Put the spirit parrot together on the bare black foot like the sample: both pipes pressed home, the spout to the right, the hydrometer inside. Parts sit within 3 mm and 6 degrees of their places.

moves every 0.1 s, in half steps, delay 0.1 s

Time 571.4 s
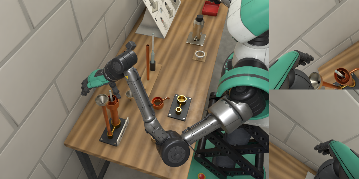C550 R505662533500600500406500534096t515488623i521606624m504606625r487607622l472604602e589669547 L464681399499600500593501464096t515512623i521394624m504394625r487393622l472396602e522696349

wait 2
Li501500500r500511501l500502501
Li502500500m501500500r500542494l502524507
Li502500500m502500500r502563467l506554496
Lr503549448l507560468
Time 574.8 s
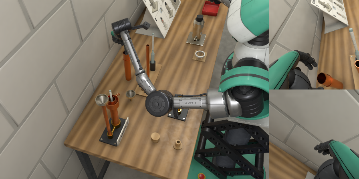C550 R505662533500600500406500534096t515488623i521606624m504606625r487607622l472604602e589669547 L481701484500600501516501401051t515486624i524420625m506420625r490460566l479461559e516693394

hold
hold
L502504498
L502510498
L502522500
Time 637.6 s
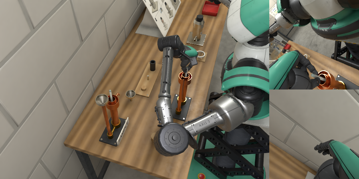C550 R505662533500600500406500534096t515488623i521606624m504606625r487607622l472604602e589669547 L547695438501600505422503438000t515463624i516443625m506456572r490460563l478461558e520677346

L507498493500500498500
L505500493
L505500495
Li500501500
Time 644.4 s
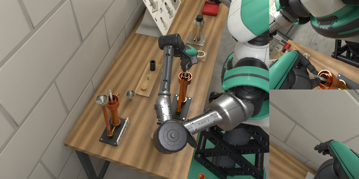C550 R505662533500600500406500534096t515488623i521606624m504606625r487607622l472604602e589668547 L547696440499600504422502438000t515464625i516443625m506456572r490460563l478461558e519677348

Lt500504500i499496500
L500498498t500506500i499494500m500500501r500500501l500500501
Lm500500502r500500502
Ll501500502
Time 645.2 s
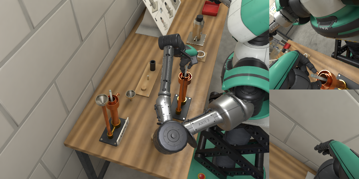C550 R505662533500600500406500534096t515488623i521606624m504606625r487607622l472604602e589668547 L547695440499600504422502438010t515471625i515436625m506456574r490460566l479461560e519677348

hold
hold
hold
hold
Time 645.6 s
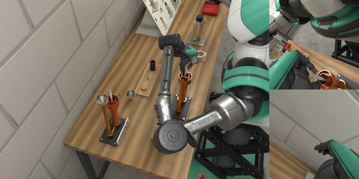C550 R505662533500600500406500534096t515488623i521606624m504606625r487607622l472604602e589668547 L547695440499600504422502438010t515471625i515436625m506456574r490460566l479461560e519677348

L502494500t500501500i500498500
L502490500t500502500i500497500
L500486500t500508500i499492500
L498482500t500512500i499487500
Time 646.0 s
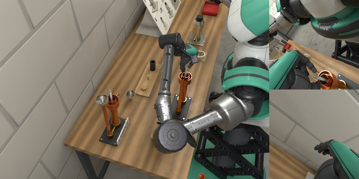C550 R505662533500600500406500534096t515488623i521606624m504606625r487607622l472604602e589668547 L547694440499600504422501438013t515473625i515434625m506456574r490460566l479461560e519676348

L498476502500498500500t501516500i500484500
L496470501500496500500t500517500i500483500
L490472500500492500500t500518500i500483500
L482480501500486500500t500518500i500483500
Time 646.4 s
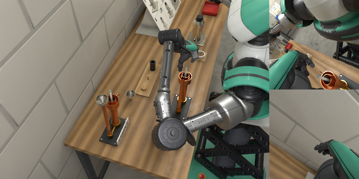C550 R505662533500600500406500534096t515488623i521606624m504606625r487607622l472604602e589668547 L546689440498600504423501436042t515492625i515413626m506456574r490460566l479461560e518674349

L469496502500478500500t500517498i500484498e507492483
L460510505498472500500e510492477
L452524505498468500500e511504476
L452534507500466500500e513508476
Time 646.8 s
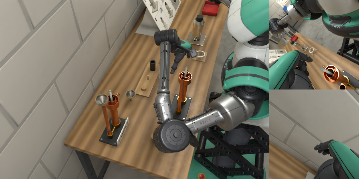C550 R505662533500600500406500534096t515488623i521606624m504606625r487607622l472604602e589669547 L539689441498600503435501424070t515511623i515396624m506456574r490460566l479461560e520673346

L450542505500464500500
L448540505500462500500
L448540505500462500500
L448538507500464500500
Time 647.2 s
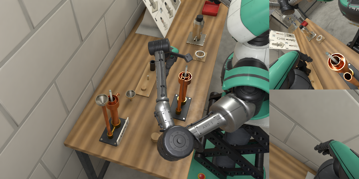C550 R505662533500600500406500534096t515488623i521606624m504606625r487607622l472604602e589669547 L528697442498600502457501410071t515512623i515396624m506456574r490460566l479461560e522675342

L450536507500464500500
L450538505500464500500
L450536505500464500500
L451538503500462500500
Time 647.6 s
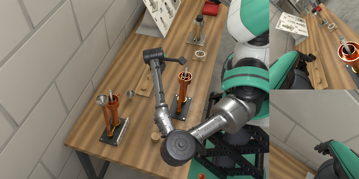C550 R505662533500600500406500534096t515488623i521606624m504606625r487607622l472604602e589669547 L518705443499600501481501402071t515512623i515396624m506456574r490460566l479461560e524677339

L450538505500462500500
L450538505500464500500
L450538505500464500500
L450540505500464500500e500504502
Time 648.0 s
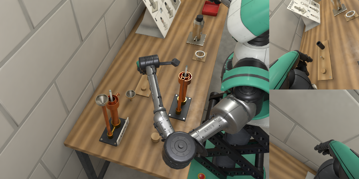C550 R505662533500600500406500534096t515488623i521606624m504606625r487607622l472604602e589669547 L507713444499600501507501400071t515512623i515396624m506456574r490460566l479461560e525679338

L448540507500464502500e497504506
L448538509500464502500e494506511
L450538507500462500500
L450538505502462500500
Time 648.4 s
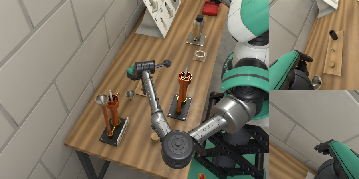C550 R505662533500600500406500534096t515488623i521606624m504606625r487607622l472604602e589668547 L496721445499600500533500405071t515512623i515396624m506456574r490460566l479461560e524680340

L455540504502464500500
L460538505500468500500
L471534503500472500500
L480530500500476500500
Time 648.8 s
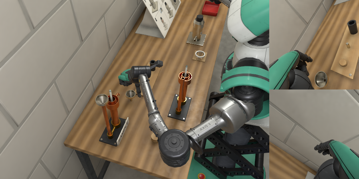C550 R505662533500600500406500534096t515488623i521606624m504606625r487607622l472604602e589668547 L487729446500600500555500416071t515512623i515396624m506456574r490460566l479461560e523683342

L487522502500484502500
L496514501500490502500
L500506500
hold
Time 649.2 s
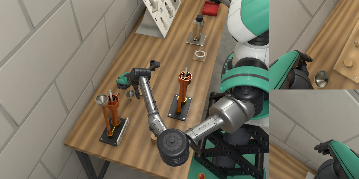C550 R505662533500600500406500534096t515488623i521606624m504606625r487607622l472604602e589668547 L485734446500600501563501423071t515512623i515396624m506456574r490460566l479461560e522685344

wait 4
Li502499500m500500504
Li504499500m499497520
Li507499500m499477542
Li507499500m500453543
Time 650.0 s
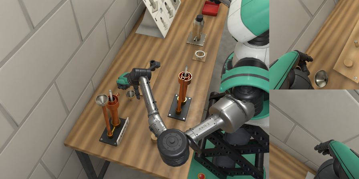C550 R505662533500600500406500534096t515488623i521606624m504606625r487607622l472604602e589668547 L485734446500600501563501423072t515512623i518395624m505455589r490460566l479461560e522685344

Lm501451527
Lm501461508
Lm501480501
hold
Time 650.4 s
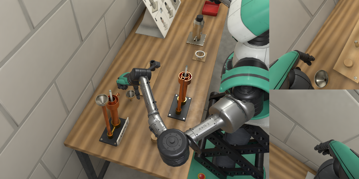C550 R505662533500600500406500534096t515488623i521606624m504606625r487607622l472604602e589668547 L485734446500600501563501423096t515512623i524396625m506399626r490460566l479461560e522685344

L500500500t500498500i500502500m500502499
L500504500t500493501i500507500m500510499
L500510500t500488501i500510500m500511500
L500522500t500485501i500508499m500513500
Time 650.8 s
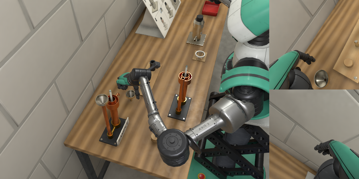C550 R505662533500600500406500534096t515488623i521606624m504606625r487607622l472604602e589668547 L485734446500600501563501423090t515507624i523403626m506402625r490460566l479461560e522685344

L500532500t500494500m500505500
L500532500t500495500i500505500m500505500
L500522500t500496500i500502500m500502500
Lt500491500i500504500m500504500r500499498l500500498
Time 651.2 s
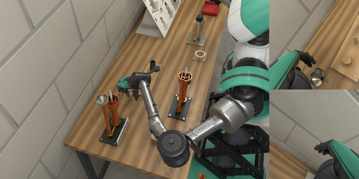C550 R505662533500600500406500534096t515488623i521606624m504606625r487607622l472604602e589668547 L485740446500600500563501423070t515496624i523411625m506411625r490460566l479461560e522687344

Lt500496500i500504500m500504500r500499500l500499500
Lt500493500i500509500m500508500r500500501l500500501
Lt500490500i500512500m500512500l500500501
L500500500t500489500i500512500m500512500
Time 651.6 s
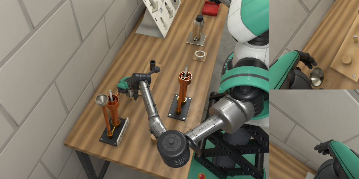C550 R505662533500600500406500534096t515488623i521606624m504606625r487607622l472604602e589668547 L485741446500600501563501423055t515488624i523418625m506418625r490460566l479461560e523688344

Lt500490500i500512500m500512500
Lt500501500i501500500m500500499
Lt501495499i500500499m500500499r500500499l500500499
Lt501490498i499501499m500501499r500500497l501500497
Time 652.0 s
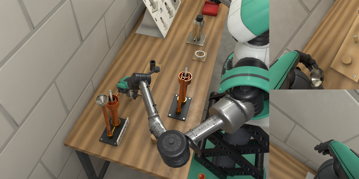C550 R505662533500600500406500534096t515488623i521606624m504606625r487607622l472604602e589668547 L485741446500600501563501423044t515485625i524425626m506425625r490460566l479461560e523688344

Lt501491499
Lt500492499i499506500m500505499r500500497l501500497
L502494498r500500497
L502486498r500500497l500500498
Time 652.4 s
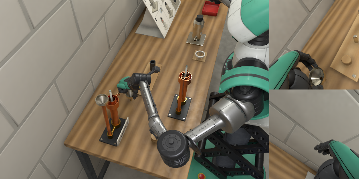C550 R505662533500600500406500534096t515488623i521606624m504606625r487607622l472604602e589668547 L485741446500600500563501423043t515482624i523424626m506425625r490460563l479461556e523688344

L504472499500502500500r500500497l500500498
L507458497500506500500
L515438495500514500500r500499497l500499498e500472488
L524424492500520500500e503466484
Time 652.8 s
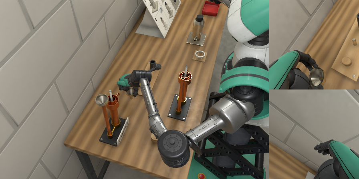C550 R505662533500600500406500534096t515488623i521606624m504606625r487607622l472604602e589668547 L486735445500600501561501421042t515482624i523425626m506425625r491460559l479461554e523686343

L533416488500528500500e505464483
L540412483500534500500r499499498l500499498
L544414480500540498500
L545414478500540498500
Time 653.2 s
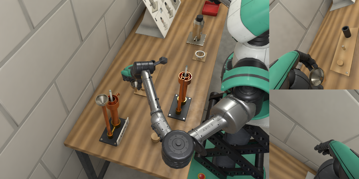C550 R505662533500600500406500534096t515488623i521606624m504606625r487607622l472604602e589669547 L493718443499600501544501410042t515482624i523425626m506425625r490459557l478459552e524679339

L549420476500540498500r500498499l500499500
L555424478500542500500
L561430477498542500500
L567434476498540498500
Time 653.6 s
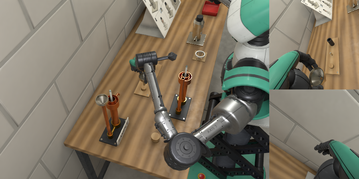C550 R505662533500600500406500534096t515488623i521606624m504606625r487607622l472604602e589669547 L504701438499600501516501401042t515482624i523425626m506425625r490457556l478458551e526675335

L570436474500540498500
L572438473500542498500
L573440471498542498500e505482493
L573444471498540498500e505480495
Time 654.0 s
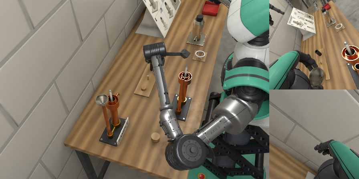C550 R505662533500600500406500534096t515488623i521606624m504606625r487607622l472604602e589669547 L518689433500600501487501401042t515482624i523425626m506425625r490457556l478458551e528672333

L573446469498540498500
L573448469498540498500
L564458473500538500500
L553472479500536500500
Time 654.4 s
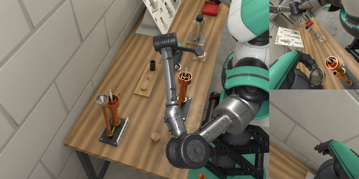C550 R505662533500600500406500534096t515488623i521606624m504606625r487607622l472604602e589668547 L533678427500600501460500408042t515482624i523425626m506425625r490457556l478458551e529669332

L539488485498530498500
L526498491498522498500
L513508494498514498500
L506512499500508498500
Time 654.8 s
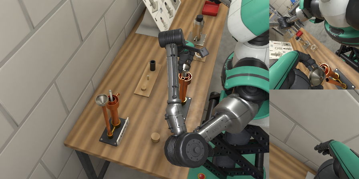C550 R505662533500600500406500534096t515488623i521606624m504606625r487607622l472604602e589668547 L540676424500600500444500417042t515482624i523425626m506425625r490457556l478458551e528668333

L502508500500504498500
L500502500
hold
hold
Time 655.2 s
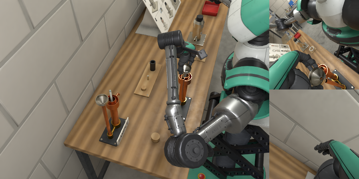C550 R505662533500600500406500534096t515488623i521606624m504606625r487607622l472604602e589668547 L541677424501600501442501419042t515482624i523425626m506425625r490457556l478458551e528669333

L500502500
L498506502501500496500
L497510504501500494500
L500510502
L502510500
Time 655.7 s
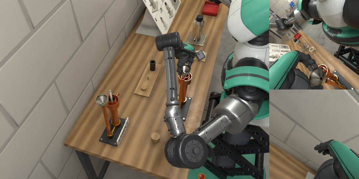C550 R505662533500600500406500534096t515488623i521606624m504606625r487607622l472604602e589668547 L540679424504600501442503419042t515482624i523425626m506425625r490457556l478458551e528670333

L502510500
L502510500
L500510500
L500510500
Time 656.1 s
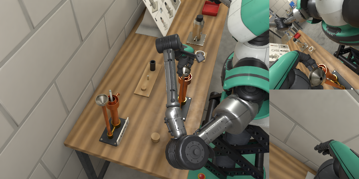C550 R505662533500600500406500534096t515488623i521606624m504606625r487607622l472604602e589668547 L541681424504600501442503419042t515483624i523425626m506425625r490457556l478458551e529671333

L500510500
L500510500
L500510500
L500510500
